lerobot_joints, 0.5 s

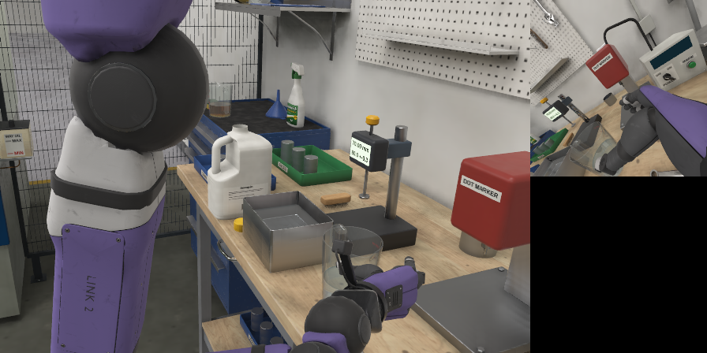R joints 76 -18 129 -65 -22 101, 346 -213 186, 91 34 -25, 36 -93 0, 93, tips 15 -10 122, 21 103 119, 4 105 123, -13 105 119, -28 102 98. Torso joints 375. Base. Camera -372 -216 593, 90 25 -35, 28 -96 3
{"j1.pos": 76.1, "j2.pos": -17.7, "j3.pos": 129.2, "j4.pos": -64.6, "j5.pos": -21.5, "j6.pos": 100.8, "grip.pos": 100, "thumb_x.pos": 14.9, "thumb_y.pos": -9.8, "thumb_z.pos": 122.0, "index_x.pos": 21.3, "index_y.pos": 103.4, "index_z.pos": 119.1, "middle_x.pos": 3.9, "middle_y.pos": 104.9, "middle_z.pos": 122.9, "ring_x.pos": -12.5, "ring_y.pos": 105.4, "ring_z.pos": 119.5, "little_x.pos": -28.4, "little_y.pos": 101.5, "little_z.pos": 98.4, "t1.pos": 375.0, "forward.pos": 0.0, "left.pos": 0.0, "turn_left.pos": 0.0}

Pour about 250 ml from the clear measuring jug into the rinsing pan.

{"j1.pos": 76.2, "j2.pos": -17.4, "j3.pos": 130.0, "j4.pos": -65.1, "j5.pos": -22.0, "j6.pos": 101.9, "grip.pos": 100, "thumb_x.pos": 14.8, "thumb_y.pos": -9.7, "thumb_z.pos": 122.0, "index_x.pos": 21.3, "index_y.pos": 103.4, "index_z.pos": 119.1, "middle_x.pos": 3.9, "middle_y.pos": 104.9, "middle_z.pos": 122.9, "ring_x.pos": -12.6, "ring_y.pos": 105.3, "ring_z.pos": 119.5, "little_x.pos": -28.4, "little_y.pos": 101.5, "little_z.pos": 98.4, "t1.pos": 323.2, "forward.pos": 0.2, "left.pos": 0.1, "turn_left.pos": 0.0}
